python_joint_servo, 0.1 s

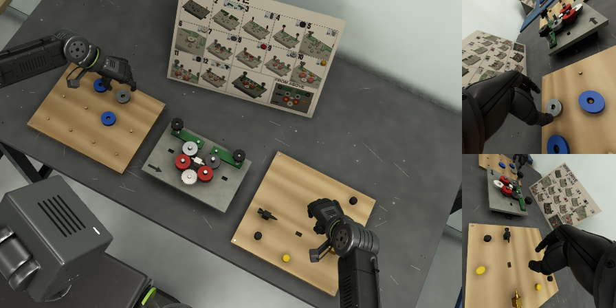R joints 103 87 -119 108 106 -43 -34, 450 -363 147, 0 0 -100, 71 70 -1, 11, tips 13 23 104, 13 56 106, 5 36 63, -8 34 55, -18 33 50. L joints 65 51 -83 76 109 -47 -55, 564 232 56, 1 -3 -100, -42 90 -3, 31, tips 13 -9 105, 13 -69 105, 5 -36 62, -8 -34 56, -18 -33 50. Torso joints 809. Base. Camera 34 -251 1396, 35 10 -93, 46 -89 8
right.servo_j([1.804, 1.513, -2.070, 1.884, 1.856, -0.742, -0.598])
right.gripper.move(0.011)
right.move_thumb(0.013, 0.023, 0.104)
right.move_index(0.013, 0.056, 0.106)
right.move_middle(0.005, 0.036, 0.063)
right.move_ring(-0.008, 0.034, 0.055)
right.move_little(-0.018, 0.033, 0.050)
left.servo_j([1.132, 0.883, -1.447, 1.332, 1.910, -0.819, -0.957])
left.gripper.move(0.031)
left.move_thumb(0.013, -0.009, 0.105)
left.move_index(0.013, -0.069, 0.105)
left.move_middle(0.005, -0.036, 0.062)
left.move_ring(-0.008, -0.034, 0.056)
left.move_little(-0.018, -0.033, 0.050)
torso.move(0.809)
base.move(0.000, 0.000, 0.000)

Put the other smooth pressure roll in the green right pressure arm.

right.move_thumb(0.012, 0.023, 0.104)
right.move_middle(0.005, 0.037, 0.062)
left.servo_j([1.109, 0.871, -1.444, 1.311, 1.910, -0.801, -0.978])
